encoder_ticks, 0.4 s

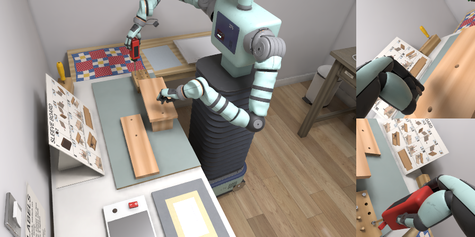R joints 45 82 -44 124 84 -68 54, 441 -271 1102, 2 -3 -100, 93 37 0, 34, tips 19 13 104, 15 61 105, 2 59 105. L joints 15 29 -20 124 56 -75 31, 435 111 1030, 23 -26 -94, -80 51 -33, 0, tips 18 -37 68, 14 -40 104, 5 -37 62. Torso joints 369. Base. Camera 800 982 1867, -33 -63 -70, -91 41 5
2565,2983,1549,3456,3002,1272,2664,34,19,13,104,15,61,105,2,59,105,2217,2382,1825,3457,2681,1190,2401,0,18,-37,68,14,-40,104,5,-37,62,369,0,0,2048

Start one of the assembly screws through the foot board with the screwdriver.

2582,2965,1531,3475,2953,1192,2836,19,19,63,79,17,28,90,4,40,97,2218,2382,1825,3456,2682,1190,2401,0,18,-37,68,15,-39,104,5,-37,62,368,0,0,2048
